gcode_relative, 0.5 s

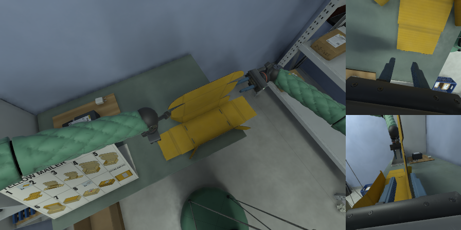R 662 -355 958, 3 100 0, 100 -3 7, 35. L 629 138 922, 0 0 -100, -100 5 0, 39. Base. Camera 393 127 1655, 37 -14 -92, -43 -90 -3

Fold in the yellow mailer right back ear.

T1 G91 G1 X0.5 Y-6.0 Z-0.1
